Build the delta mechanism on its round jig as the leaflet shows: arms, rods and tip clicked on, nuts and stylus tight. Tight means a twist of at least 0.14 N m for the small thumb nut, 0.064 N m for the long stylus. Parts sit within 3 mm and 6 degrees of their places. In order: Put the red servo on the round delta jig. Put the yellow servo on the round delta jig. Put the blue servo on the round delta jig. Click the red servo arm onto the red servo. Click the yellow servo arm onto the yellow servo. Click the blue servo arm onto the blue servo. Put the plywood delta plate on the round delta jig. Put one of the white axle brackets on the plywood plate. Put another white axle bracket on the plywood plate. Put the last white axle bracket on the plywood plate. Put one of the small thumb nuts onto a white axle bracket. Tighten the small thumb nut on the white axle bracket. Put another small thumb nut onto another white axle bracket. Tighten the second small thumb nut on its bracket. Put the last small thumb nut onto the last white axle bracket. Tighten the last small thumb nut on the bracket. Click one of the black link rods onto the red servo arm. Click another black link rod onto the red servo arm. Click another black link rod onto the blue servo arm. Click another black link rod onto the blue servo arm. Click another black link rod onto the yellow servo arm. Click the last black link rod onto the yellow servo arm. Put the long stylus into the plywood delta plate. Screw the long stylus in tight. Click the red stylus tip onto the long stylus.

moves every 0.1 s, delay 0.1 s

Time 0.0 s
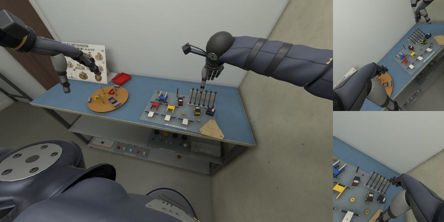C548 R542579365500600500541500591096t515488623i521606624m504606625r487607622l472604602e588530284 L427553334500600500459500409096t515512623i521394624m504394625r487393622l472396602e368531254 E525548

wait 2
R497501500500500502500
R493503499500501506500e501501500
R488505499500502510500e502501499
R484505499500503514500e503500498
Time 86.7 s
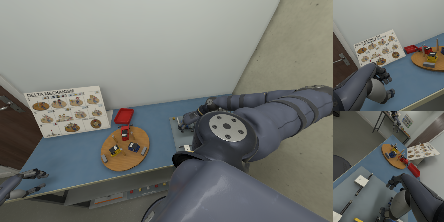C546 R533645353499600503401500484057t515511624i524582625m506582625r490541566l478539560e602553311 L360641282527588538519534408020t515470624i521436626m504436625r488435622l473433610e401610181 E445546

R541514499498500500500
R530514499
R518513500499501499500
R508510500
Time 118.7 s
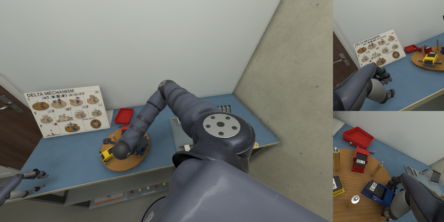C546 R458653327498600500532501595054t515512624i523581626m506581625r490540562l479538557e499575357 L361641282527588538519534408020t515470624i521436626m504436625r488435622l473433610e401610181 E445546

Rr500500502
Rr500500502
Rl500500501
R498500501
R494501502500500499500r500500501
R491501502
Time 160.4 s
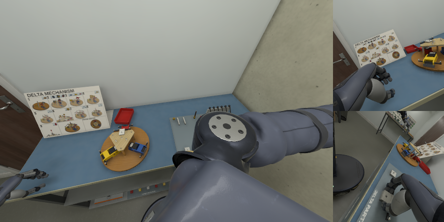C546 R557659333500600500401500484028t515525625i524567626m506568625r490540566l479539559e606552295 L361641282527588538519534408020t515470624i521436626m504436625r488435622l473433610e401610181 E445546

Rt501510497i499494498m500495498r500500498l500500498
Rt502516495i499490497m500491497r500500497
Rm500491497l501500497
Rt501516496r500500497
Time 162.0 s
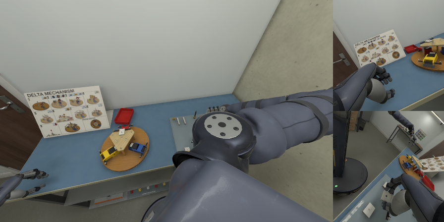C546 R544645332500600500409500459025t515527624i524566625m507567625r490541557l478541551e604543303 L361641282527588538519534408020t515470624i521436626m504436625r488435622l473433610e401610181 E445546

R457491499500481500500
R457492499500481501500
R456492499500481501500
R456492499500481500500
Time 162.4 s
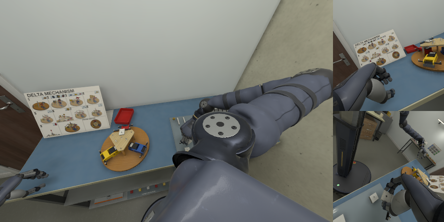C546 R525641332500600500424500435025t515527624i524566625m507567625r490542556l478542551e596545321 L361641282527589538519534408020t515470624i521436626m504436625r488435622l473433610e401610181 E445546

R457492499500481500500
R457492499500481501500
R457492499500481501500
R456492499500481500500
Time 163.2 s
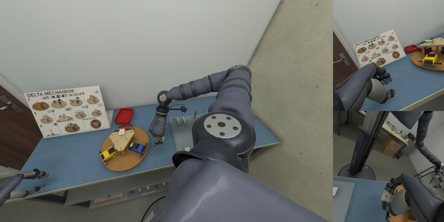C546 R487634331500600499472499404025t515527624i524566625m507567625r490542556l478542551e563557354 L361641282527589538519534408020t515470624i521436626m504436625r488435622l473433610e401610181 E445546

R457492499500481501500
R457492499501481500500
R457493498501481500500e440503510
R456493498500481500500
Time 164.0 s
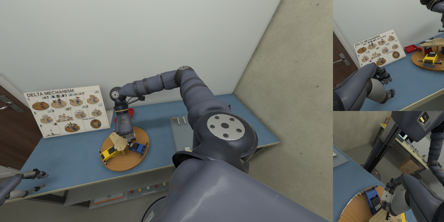C546 R449627330500600499529499404025t515527624i524566625m507567625r490542556l478542551e514562363 L361641282527589538519534408020t515470624i521436626m504436625r488435622l473433610e401610181 E445546

R456501499501481500500
R462506499501483500500
R472513498501486500500
R484514499501489500500
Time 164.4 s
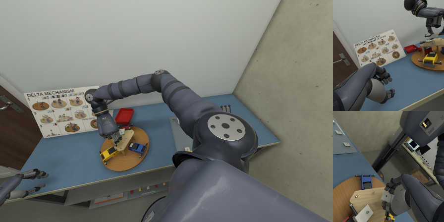C546 R431628330500600499555499416025t515527624i524566625m507567625r490542556l478542551e490564356 L361641282527588538519534408020t515470624i521436626m504436625r488435622l473433610e401610181 E445546

R493512500500493501500
R498507501500497501500
R501503501
hold
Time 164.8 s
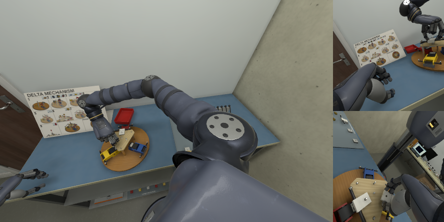C546 R426633329500600499564499423025t515527624i524566625m507567625r490542556l478542551e482566351 L361641282527589538519534408020t515470624i521436626m504436625r488435622l473433610e401610181 E445546

R500500500
hold
R500500500500499500500
hold
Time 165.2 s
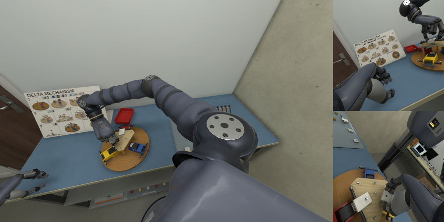C546 R426633329500600499564499423025t515527624i524566625m507567625r490542556l478542551e482566351 L361641282527588538519534408020t515470624i521436626m504436625r488435622l473433610e401610181 E445546

hold
R501501499
R501503499499499500500
R501507500t503516495m499492497r500501500
R500511500
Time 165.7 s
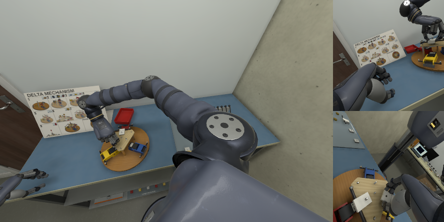C546 R427634329500600499565499424025t515527624i524566625m507567625r490542556l478542551e482567351 L361641282527588538519534408020t515470624i521436626m504436625r488435622l473433610e401610181 E445546

R500510500
R500506500
hold
hold
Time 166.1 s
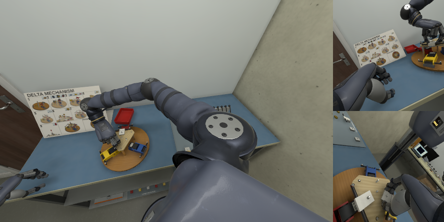C546 R427637329500600498565499424025t516527624i524567625m506567625r490543556l478542551e482569350 L361641282527588538519534408020t515470624i521436626m504436625r488435622l473433610e401610181 E445546

hold
Rt501508498i499496499m500496499
Rt500501500i500499500m500499500
Rt500498500i500502500m500502500
Rt500497500i500503500m500503500
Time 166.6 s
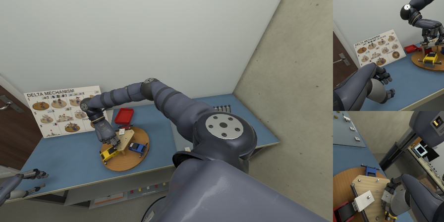C546 R427637329500600498565499424027t516525624i524567625m506567625r490543556l478542551e482569351 L361641282527588538519534408020t515470624i521436626m504436625r488435622l473433610e401610181 E445546

R500501500t500497500i500504500m500504500
Rt500494500i500506500m500506500r500499502l500499501
Rt500493500i500505500r500498504l501497503
Rt499492500r500499503l500499504
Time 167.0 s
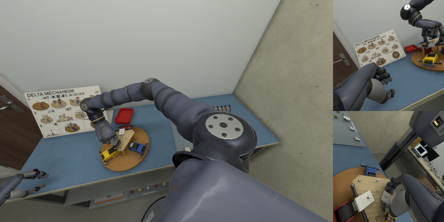C546 R427637329500600498565499424036t516522624i524573625m506573625r490542557l478541551e482569351 L361641282527588538519534408020t515470624i521436626m504436625r488435622l473433610e401610181 E445546

Rt499494500m500502500r500499506l500499503
Rt499495501r500499505l500499506
Rr500499505
hold
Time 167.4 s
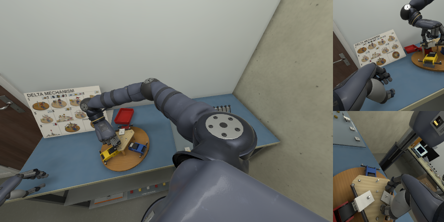C546 R427637329500600498565499424043t515517624i524575625m506575625r490540563l478539557e482569351 L361641282527588538519534408020t515470624i521436626m504436625r488435622l473433610e401610181 E445546

Rr500500502
Rt499498500l501500501
Rt499499500
R501493500500502500500e503494503
R504480500501505501500e511486509
R511475501501509502500t500502500e522485515
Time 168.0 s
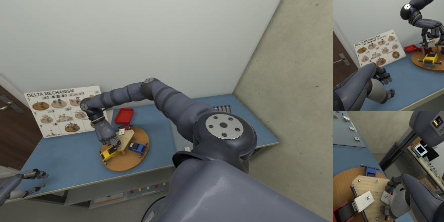C546 R427636329500600499564499423044t515516624i524575625m506576625r490540566l479539560e482568351 L361641282527588538519534408020t515470624i521436626m504436625r488435622l473433610e401610181 E445546

R522482502502514502500
R528491503503517501500
R529497504503518501500
R528500505503518502500
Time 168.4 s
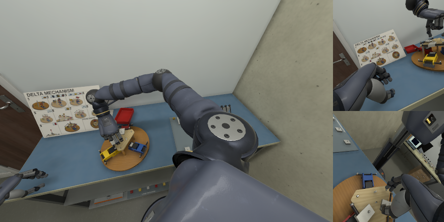C546 R435628330497600503549504413043t515517624i524575625m506576625r490540566l479539560e495562358 L361641282527588538519534408020t515470624i521436626m504436625r488435622l473433610e401610181 E445546

R527502505503518501500
R526502505503518501500
R526503506503518501500e537494505
R525503507503518500500t500501500
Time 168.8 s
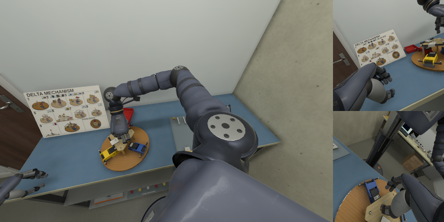C546 R446629333497600509523509403043t515517624i524575625m506576625r490540566l479539560e514562363 L361641282527588538519534408020t515470624i521436626m504436625r488435622l473433610e401610181 E445546

R524503507502518500500
R523504507502518500500
R522503507503518500500
R522503507503518500500
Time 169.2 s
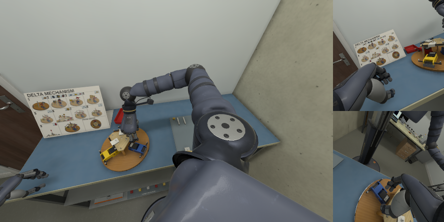C546 R457631336500599513496513401042t515518625i524575625m506576625r490540566l479539560e529560364 L361641282527588538519534408020t515470624i521436626m504436625r488435622l473433610e401610181 E445546

R522503507503518499500
R521503507502518499500
R520503507502518499500
R521504507502518499500
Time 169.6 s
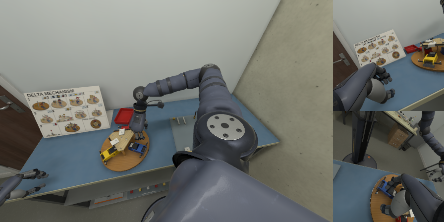C546 R467632339505598517469518407042t515518625i524575625m506576625r490540566l479539560e543559362 L361641282527588538519534408020t515470624i521436626m504436625r488435622l473433610e401610181 E445546

R521504507502518499500
R520503506502518499500
R520502506502519499500
R520503506502519499500
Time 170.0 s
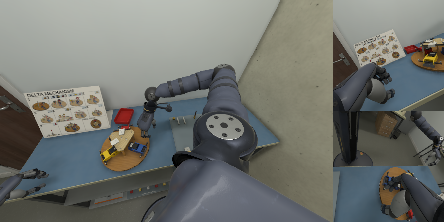C546 R476634342511598518445521419042t515518625i524575625m506576625r490540566l479539560e556558358 L361641282527588538519534408020t515470624i521436626m504436625r488435622l473433610e401610181 E445546

R520503506501518498500
R519503505501518498500
R519503505501518499500
R519503504501518499500
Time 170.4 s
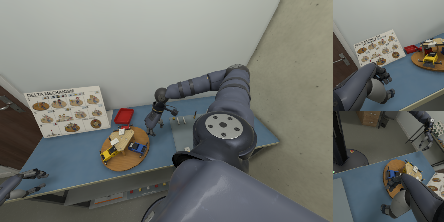C546 R484635345518597516425524438042t515518625i524575625m506576625r490540566l479539560e566556353 L361641282527588538519534408020t515470624i521436626m504436625r488435622l473433610e401610181 E445546

R520502503501518499500
R519502503501518499500
R519503503500518498500e519497486
R519503502500518498500e519499484 Le499501499
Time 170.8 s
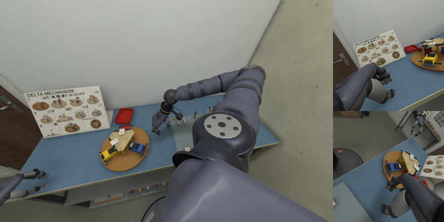C546 R493636346523597511412526461042t515518625i524575625m506576625r490540566l479539560e575554347 L360641282527588538519534408020t515470624i521436626m504436625r488435622l473433610e401610181 E445546

R519502503500519499500
R519502502500519499500
R520503501500518499500
R520503501500518499500
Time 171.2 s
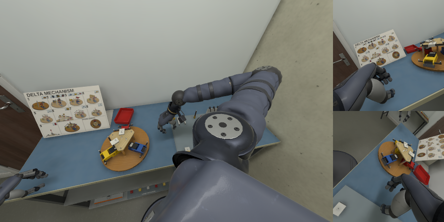C546 R502637347527596504405528487042t515518625i524575625m506576625r490540566l479539560e583552340 L360641282527589538519534408020t515470624i521436626m504436625r488435622l473433610e401610181 E445546

R520502500500518499500
R520502500500518500500e515496481
R519503500500518500500e515498481
R519503499500519500500e515498480
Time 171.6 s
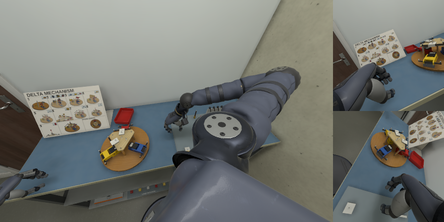C546 R510638347528596496405528513042t515518625i524575625m506576625r490540566l479539560e590550332 L361641282527588538519534408020t515470624i521436626m504436625r488435622l473433610e401610181 E445546

R520502499500519499500
R520502499500518499500
R519502498500518500500
R519502498500518500500
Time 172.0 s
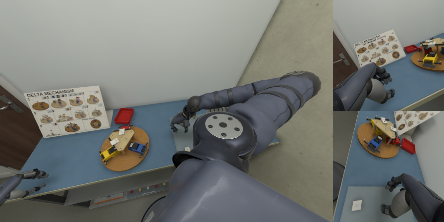C546 R519639346527596488413529539042t515518625i524575625m506576625r490540566l479539560e595549324 L361641282527588538519534408020t515470624i521436626m504436625r488435622l473433610e401610181 E445546

R520502498501518500500e512502476
R520503497501518500500e513503474
R519502497500519501500e510504475
R519502497500519500500e510504475
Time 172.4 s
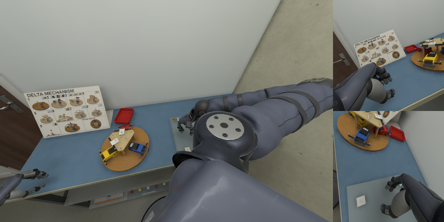C546 R527640345522596482427528562042t515518625i524575625m506576625r490540566l479539560e601549313 L360641282527588538519534408020t515470624i521436626m504436625r488435622l473433610e401610181 E445546

R520502497500518500500
R515502498500514500500
R507501499
hold
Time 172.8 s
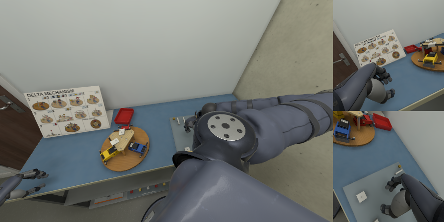C546 R535641344516596477445528579042t515518625i524575625m506576625r490540566l479539560e604550304 L360641282527588538519534408020t515470624i521436626m504436625r488435622l473433610e401610181 E445546

hold
R508501499501508500500e501493495
R516502497501516501500e502488489
R520502495501518501500e502486487
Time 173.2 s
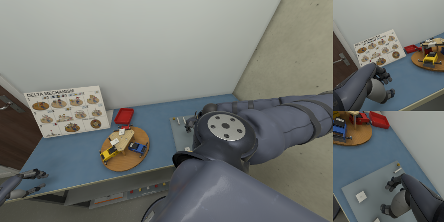C546 R536642344515596477450527582042t515518625i524575625m506576625r490540566l479539560e605549302 L361641282527588538519534408020t515470624i521436626m504436625r488435622l473433610e401610181 E445546

R520502495501518500500e501487489
R519502496501518500500e500488491
R518502497501518500500e500489492
R518502497502519500500e500489493
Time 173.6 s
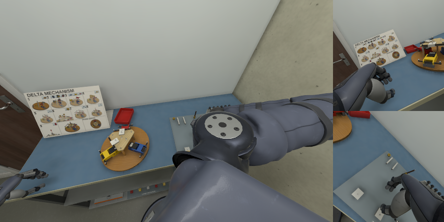C546 R544642342507597475474526593042t515518625i524575625m506576625r490540566l479539560e605543297 L361641282527588538519534408020t515470624i521436626m504436625r488435622l473433610e401610181 E445546

R519502496502519500500e500490492
R518502496502518500500e500492493
R518502496502518500500e499491496
R518502496502518500500e498491498
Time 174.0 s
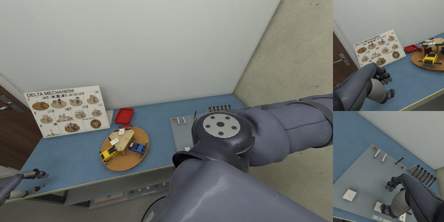C546 R552643340500597477500523597042t515518625i524575625m506576625r490540566l479539560e605539294 L361641282527588538519534408020t515470624i521436626m504436625r488435622l473433610e401610181 E445546

R518502496502518499500e498492500
R517502497502519499500e499493501
R517502497502519499500e498494504
R517503497502518499500e497494507
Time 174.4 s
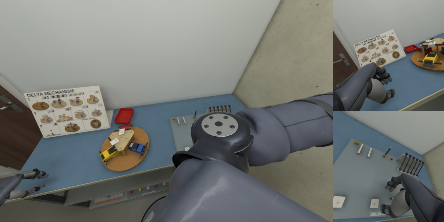C546 R560644339494598481527520594042t515518625i524575625m506576625r490540566l479539560e604535293 L361641282527588538519534408020t515470624i521436626m504436625r488435622l473433610e401610181 E445546

R516503497502518499500e497493509
R516503497502518498500e497494511
R516502497502518498500e496494513
R516503497502518498500e496496513
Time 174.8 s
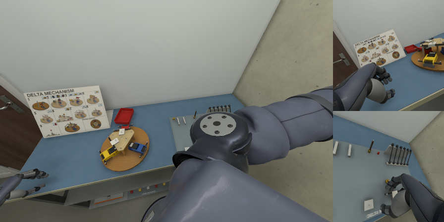C546 R567646338491599486552516584042t515518625i524575625m506576625r490540566l479539560e603533297 L361641282527588538519534408020t515470624i521436626m504436625r488435622l473433610e401610181 E445546

R515503498502518498500e496498514
R515503498502518498500e496499513
R514504498502518497500e499505509
R514505498502518497500
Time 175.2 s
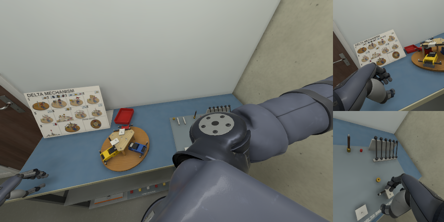C546 R574647337491599492573512567042t515518625i524575625m506576625r490540566l479539560e601531302 L361641282527588538519534408020t515470624i521436626m504436625r488435622l473433610e401610181 E445546

R514505499502518497500
R513505499502518497500
R512506499501518497500
R512508499501518496500
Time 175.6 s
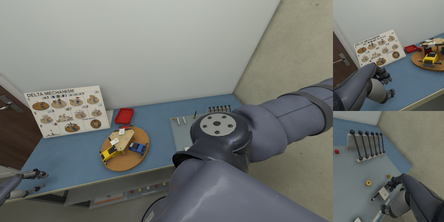C546 R580649337494600497589507544042t515518625i524575625m506576625r490540566l479539560e602536303 L360641282527588538519534408020t515470624i521436626m504436625r488435622l473433610e401610181 E445546

R510509500501518496500
R506508500501515497500e501519504
R503507500500511497500e503517500
R501504500e501509502
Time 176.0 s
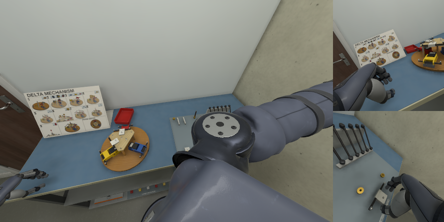C546 R584653337498600500598502520042t515518625i524575625m506576625r490540566l479539560e603543305 L361641282527588538519534408020t515470624i521436626m504436625r488435622l473433610e401610181 E445546

R500501500500502500500e500502501
hold
hold
hold
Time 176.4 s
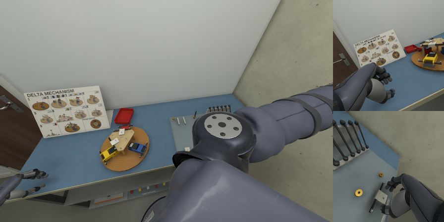C546 R584654337499600500599501515042t515518625i524575625m506576625r490540566l479539560e603545305 L361641282527588538519534408020t515470624i521436626m504436625r488435622l473433610e401610181 E445546

R500501500500499499500
R499503500
R499509500
R500514501
R500512500
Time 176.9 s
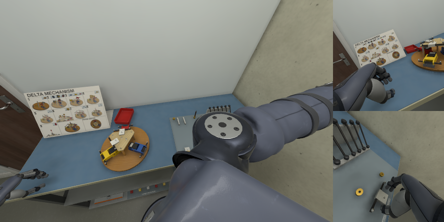C546 R584656337500600500599500516042t515518625i524575625m506576625r490540566l479539560e603547307 L361641282527588538519534408020t515470624i521436626m504436625r488435622l473433610e401610181 E445546

R500507500
R500503500
hold
hold
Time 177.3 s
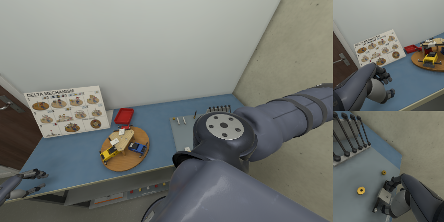C546 R584659337500600500599500516042t515518625i524575625m506576625r490540566l479539560e602549309 L361641282527588538519534408020t515470624i521436626m504436625r488435622l473433610e401610181 E445546

Rt500504500i500496500m500496500
Rt500505500i500495500m500495500
Rt500505500i500495500
Rt500505500i500495500m500495500
